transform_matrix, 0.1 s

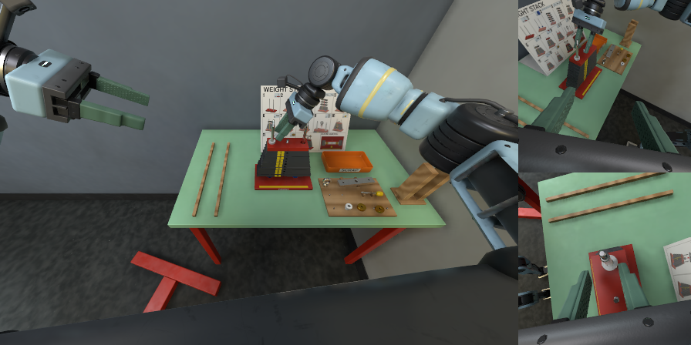R 642 -134 241, 5 50 -87, 99 -10 0, 35. L 482 167 432, 17 -83 -54, -98 -20 -1, 74. Base. Head -7 49. Camera 174 -9 587, 65 -8 -75, -12 -99 0
right matrix: 0.088 0.995 0.054 0.642 0.861 -0.103 0.498 -0.134 0.501 0.003 -0.865 0.241; gripper: 0.035
left matrix: 0.102 -0.980 0.168 0.482 -0.529 -0.197 -0.826 0.167 0.842 -0.005 -0.539 0.432; gripper: 0.074
base: 0.000 0.000 0.000
head: -0.121 0.850

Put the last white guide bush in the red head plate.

right matrix: 0.028 0.999 0.020 0.605 0.865 -0.034 0.501 -0.161 0.501 0.003 -0.865 0.261
left matrix: 0.102 -0.980 0.168 0.482 -0.530 -0.197 -0.825 0.167 0.842 -0.005 -0.539 0.432
